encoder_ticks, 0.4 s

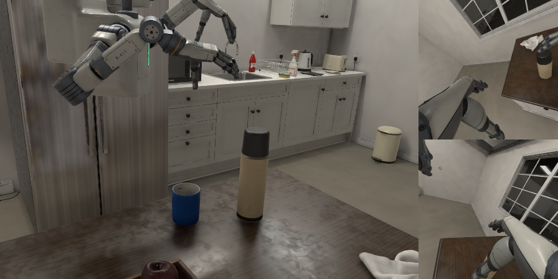R joints -5 64 37 117 89 -67 7, 425 -306 382, 30 36 -88, 91 15 38, 96, tips 15 -12 123, 21 106 124, 4 106 125, -13 107 122, -28 104 102. L joints 128 9 -84 98 -88 96 -91, 378 -65 478, 0 0 -100, -100 0 0, 96, tips 15 12 123, 21 -106 124, 4 -106 125, -13 -107 122, -28 -104 102. Torso joints 766. Camera 585 -1290 539, -16 93 -32, 98 18 4
1987,2773,2464,3377,3064,1285,2131,96,15,-12,123,21,106,124,4,106,125,-13,107,122,-28,104,102,3504,2152,1097,3160,1045,3145,1010,96,15,12,123,21,-106,124,4,-106,125,-13,-107,122,-28,-104,102,766

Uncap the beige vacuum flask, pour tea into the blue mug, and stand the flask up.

1917,2723,2378,3405,3137,1591,2128,96,15,-12,123,21,106,124,4,106,125,-13,107,122,-28,104,102,3503,2152,1096,3162,1044,3144,1012,96,15,12,123,21,-106,124,4,-106,125,-13,-107,122,-28,-104,102,767
